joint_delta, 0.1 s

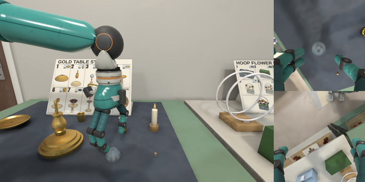R joints 109 83 -84 104 112 -93 -46, 424 -302 313, 0 0 -100, 0 100 0, 126, tips 0 -75 146, 12 74 147, -12 74 147. L joints 71 71 -71 112 84 -79 -120, 411 261 83, 0 0 -100, 100 5 0, 62, tips 0 40 146, 12 -39 146, -12 -39 146. Torso joints 486. Base. Camera 188 49 292, 82 50 -26, 52 -85 0

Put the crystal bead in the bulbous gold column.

L485490493491483513499499t500499500i500500500m500501500 B500500500
